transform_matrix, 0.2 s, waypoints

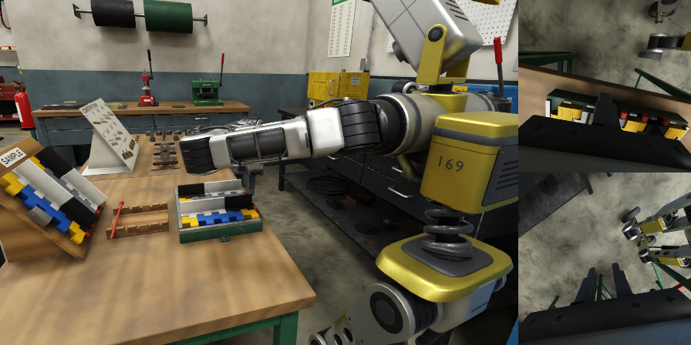R 291 -215 153, 0 0 -100, -91 41 0, 28. L 415 264 41, 0 0 -100, -99 14 0, 0. Base. Camera -355 612 412, 85 -41 -34, -43 -90 2
right matrix: -0.413 -0.911 0.001 0.291 -0.911 0.413 -0.002 -0.215 0.001 -0.002 -1.000 0.153; gripper: 0.028
left matrix: -0.135 -0.991 0.001 0.415 -0.991 0.135 0.002 0.264 -0.002 0.000 -1.000 0.041; gripper: 0.000
base: 0.000 0.000 0.000

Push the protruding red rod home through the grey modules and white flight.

right matrix: -0.414 -0.910 -0.001 0.290 -0.910 0.414 -0.004 -0.215 0.004 0.000 -1.000 0.153
left matrix: -0.128 -0.992 0.001 0.415 -0.992 0.128 -0.001 0.268 0.001 -0.001 -1.000 0.041
